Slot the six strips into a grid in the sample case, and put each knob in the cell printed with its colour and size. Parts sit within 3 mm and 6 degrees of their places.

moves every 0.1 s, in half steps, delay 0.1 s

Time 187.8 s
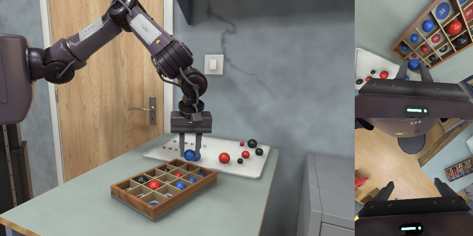C512 R378471386500600500590500544110e302433382 L508565415500598522400500499032e462462450

L458500413e502526446
L459502421e494518441
L464504433
L471508450
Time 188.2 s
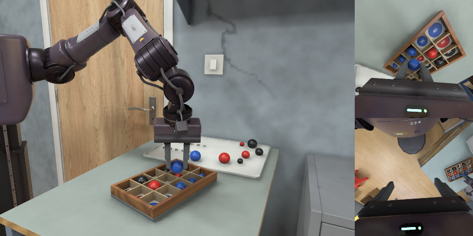C512 R378471386500600500590500544110e302433382 L498566394500598522400500499032e461466439

L480512467
L488514477
L493512489
L494508498
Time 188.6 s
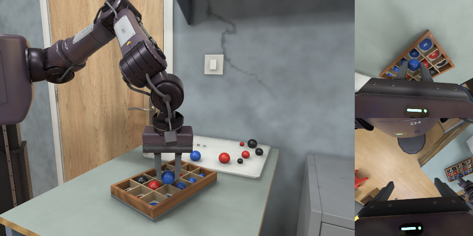C512 R378471386500600500590500544110e302433382 L496569388500598522400500499032e460468434

L496502500
hold
hold
hold
hold
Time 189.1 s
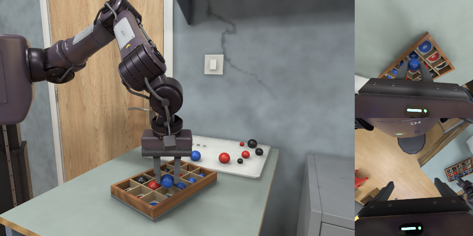C512 R378471386500600500590500544110e302433382 L496570388500598521400500499032e460468434

hold
L500498502
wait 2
L496498502500502500500
hold
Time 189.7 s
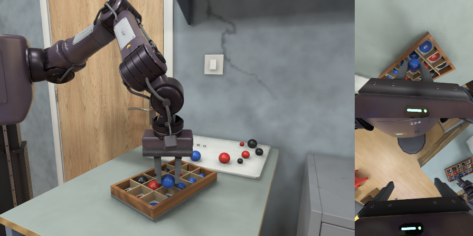C512 R378471386500600500590500544110e302433382 L496570388500598521400500500032e460468434

L498500502500500500500
L498508502
L496516502
L496518502
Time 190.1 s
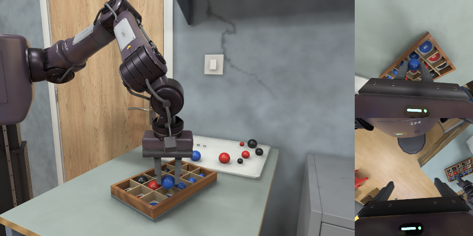C512 R378471386500600500590500544110e302433382 L496571388500598522400500500032e461469433

L498516502
L498510502
L496504502
L496500502
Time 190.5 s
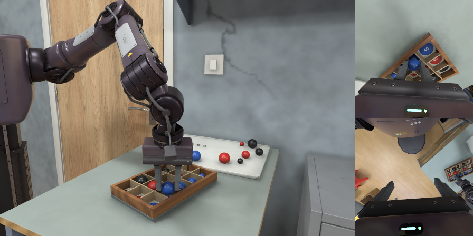C512 R378471386500600500590500544110e302433382 L496575388500598521400500500032e461471433

hold
L498498502
hold
L498498502500500500514
L498498502500500500505
hold
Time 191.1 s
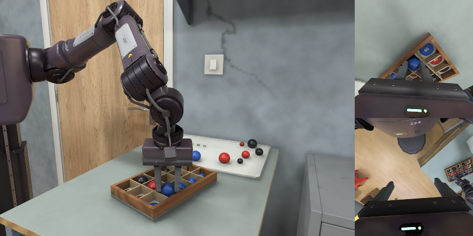C512 R378471386500600500590500544110e302433382 L496575388500598521400500500032e461471433

hold
hold
hold
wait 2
L496484502
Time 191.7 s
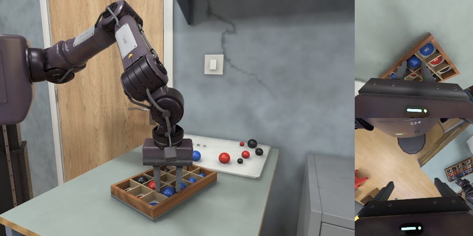C512 R378471386500600500590500544110e302433382 L496575389500598521400500500037e461471433

L500470506500500500515
L509464521498496500500
L521464538496492500500
L536472559494488500500
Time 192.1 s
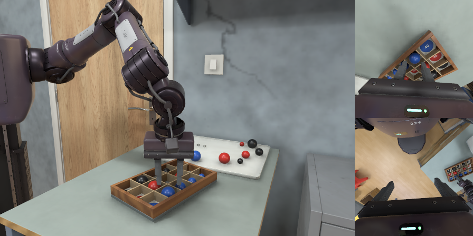C512 R378471386500600501590499544110e302433382 L499568393499598520400500497037e462467438

L547482573494486500500
L554492582494484500500e520510562
L556498582492484497500
L556500584492484497500
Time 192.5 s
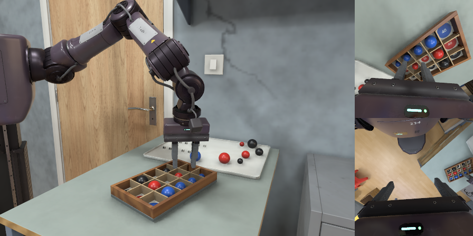C512 R378471387500600500590500544110e302433382 L510566408497599515401499487046e466468454

L556498584494484498500
L554496584494486498500
L554496582494486498500
L556498584494484498500
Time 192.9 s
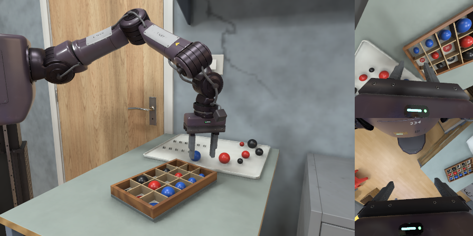C512 R378471386500600501590499544110e302433382 L523566426497600509403500475052e468471465

L556498582494484496500
L551500576494486496500
L543504569494488498500
L534506556496490498500
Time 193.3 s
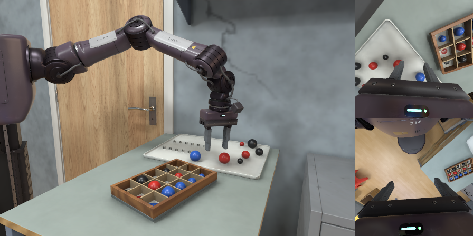C512 R378471386500600500590500544110e302433382 L536567443498600504407500464052e469475470

L527510542496492498500
L518514529498494498500
L509516521498494498500
L503512508
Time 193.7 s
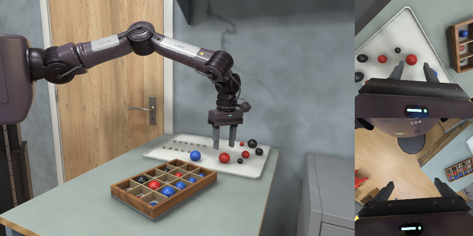C512 R378471386500600500590500544110e302433382 L542570451499600501409500459052e470479471

L498508504
L496504502
hold
hold
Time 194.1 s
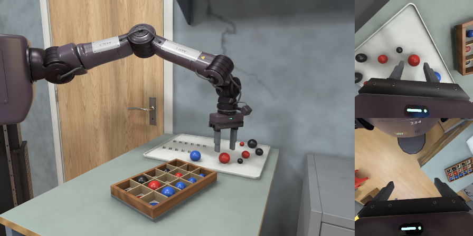C512 R378471386500600500590500544110e302433382 L543572452499600501409500458052e471480471

hold
hold
hold
L494496502
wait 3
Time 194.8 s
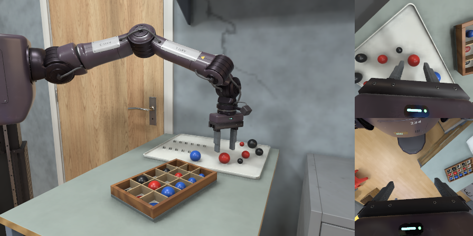C512 R378471386500600500590500544110e302433382 L543572452499600501409500458052e471480471

L496506502
L496516502
L496520502
L496518502
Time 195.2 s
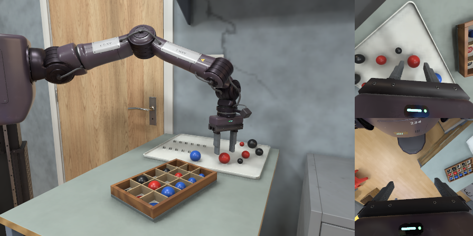C512 R378471386500600500590500544110e302433382 L543576452499600501409500458052e471481471

L496514502
L496510502
L496506500
L496504500
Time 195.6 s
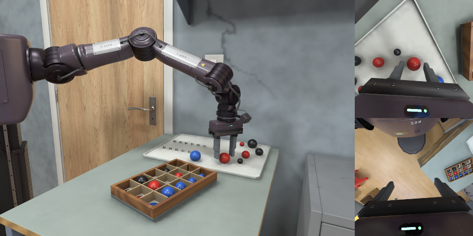C512 R378471386500600500590500544110e302433382 L543579452499600501409500458052e472482471

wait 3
L496496502500500500460
L496496502500500500460
L496496502500500498460
hold
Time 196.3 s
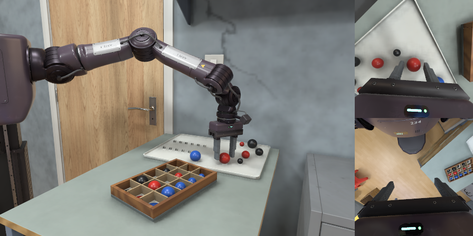C512 R378471386500600500590500544110e302433382 L543579452500600501409500458052e472483471

L494498502500500500500
L494498502500500500461
hold
hold
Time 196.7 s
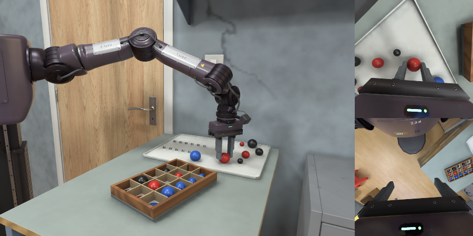C512 R378471386500600500590500544110e302433382 L543579452500600501409500458036e472483471

hold
L496498502
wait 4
L496484502
L496468502e500498498
L490448495e496484500
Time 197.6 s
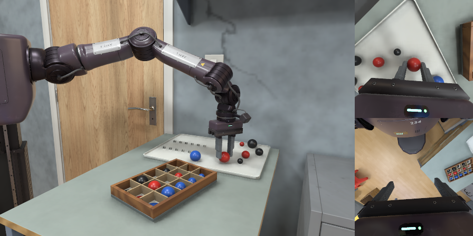C512 R378471386500600500590500544110e302433382 L543576452500600501409500458036e471482472

L479440487500502500500e492472501
L458444465500506500500
L438460444500506500500
L428476433500506500500
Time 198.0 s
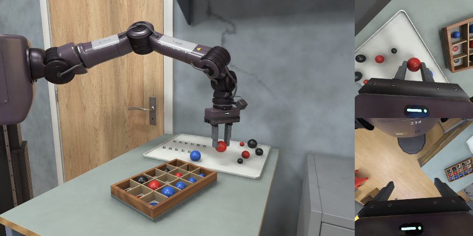C512 R378471386500600500590500544110e302433382 L533565442501600501408501461036e468475476

L423490427500506502500
L423498425500508502500
L425498425500508500500
L423498425500506500500
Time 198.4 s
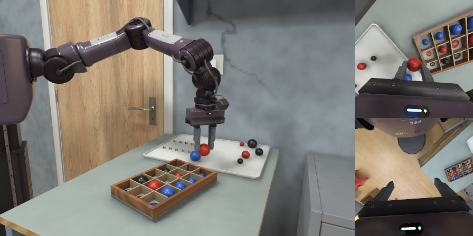C512 R378471386500600500590500544110e302433382 L518564428500600501406501466036e467472478

L421496426500506500500
L423496427498508500500
L423496427498508502500
L423496427500506502500e503490458
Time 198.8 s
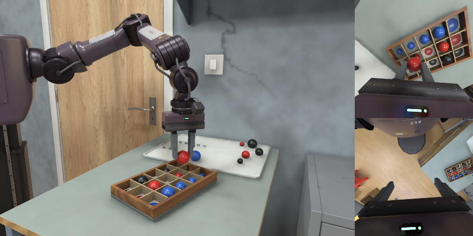C512 R378471386500600500590500544110e302433382 L499564409500600501404500472036e467469473

L425496425500506500500
L431498429498506500500
L434500435498506502500
L445504448498506502500
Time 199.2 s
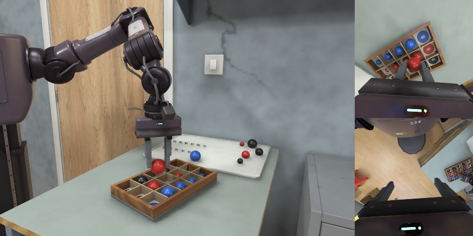C512 R378471386500600500590500544110e302433382 L486564395500600501403500476036e466467462

L457508461500504500500
L470514472500504500500
L481516481
L491512491
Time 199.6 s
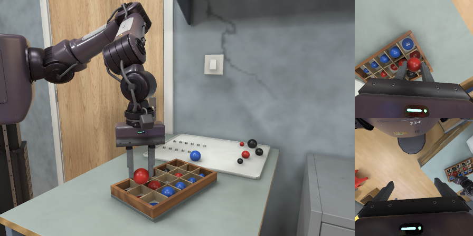C512 R378471386500600500590500544110e302433382 L479568388500600501402500479036e465466455

L494508498
hold
hold
hold
hold
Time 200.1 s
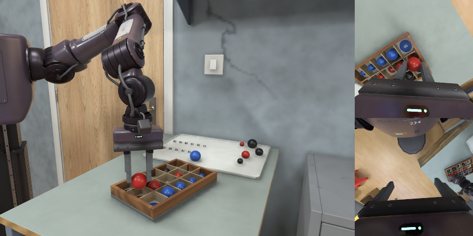C512 R378471386500600500590500544110e302433382 L478569387500600501402500479036e466467454

L500498502
hold
L500498502
hold
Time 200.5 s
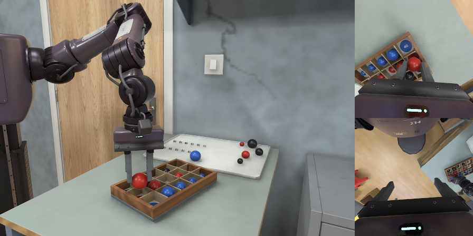C512 R378471386500600500590500544110e302433382 L479569387500600501402500479036e466467454

hold
hold
L496508502
L498516502
L498518502
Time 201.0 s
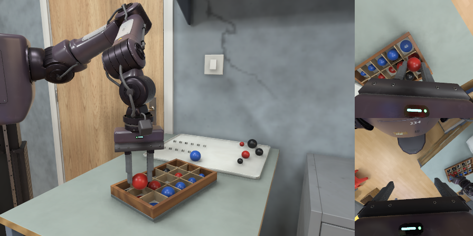C512 R378471386500600500590500544110e302433382 L479571388500600501402500478036e466467454

L498516500
L496514502
L498510502
L498508502
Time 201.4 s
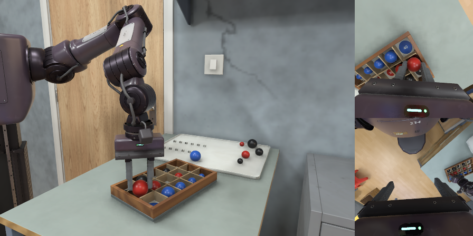C512 R378471386500600500590500544110e302433382 L479574388500600501402500479036e466469453

hold
L498500500
hold
L496498502
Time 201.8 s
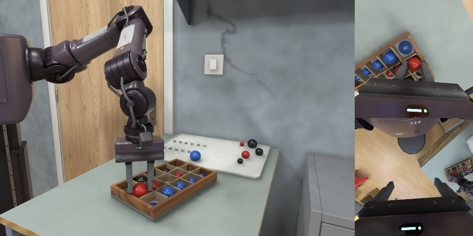C512 R378471386500600500590500544110e302433382 L479576387500600501402500479036e467469452

hold
L498498502500500500514
L498498502500500500505
hold
hold
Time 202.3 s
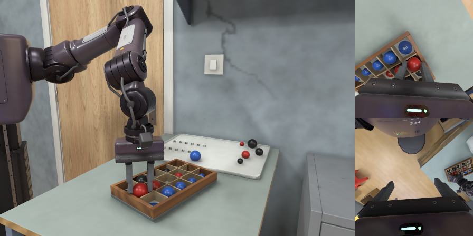C512 R378471386500600500590500544110e302433382 L479576388499600501402500479036e467469452

hold
hold
hold
hold
L498484500
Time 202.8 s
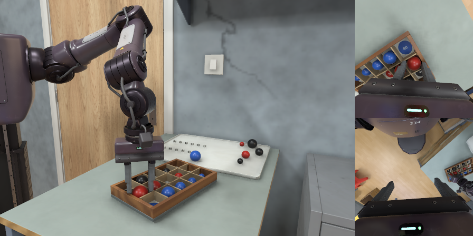C512 R378471386500600500590500544110e302433382 L479576388500600501402500479041e467469453

L500470504500500500511
L505462518
L515460537e501496540
L530470560
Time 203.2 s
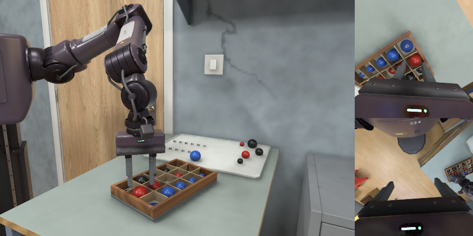C512 R378471386500600501590499544110e302433382 L481568391499600501402500479041e466467459

L543484581500500498500
L546492589
L546496589
L546498589e494516562
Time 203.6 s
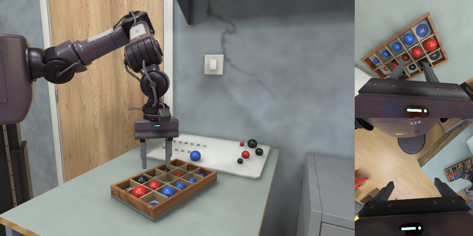C512 R378471387500600500590500544110e302433382 L490566408500600500402500479052e467471476

L546500591e486504553
L546498591e485500547
L548496593e485500541
L546496593e484494533
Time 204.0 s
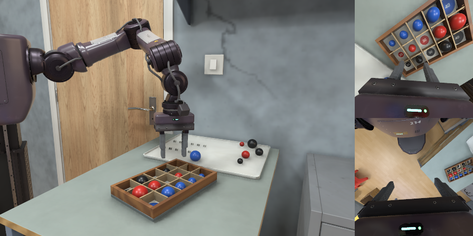C512 R378471386500600501590499544110e302433382 L502566427500600500402500479052e464472489

L544498593e482486525
L540500585
L537504577
L530508562
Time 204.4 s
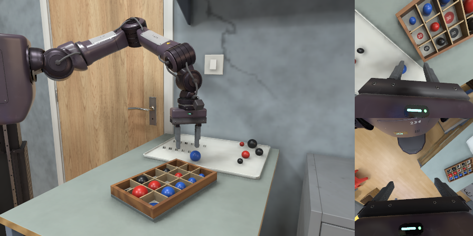C512 R378471386500600500590500544110e302433382 L512567447500600500402500479052e460469494

L521510548500500500500
L514514533
L508516523
L501514512
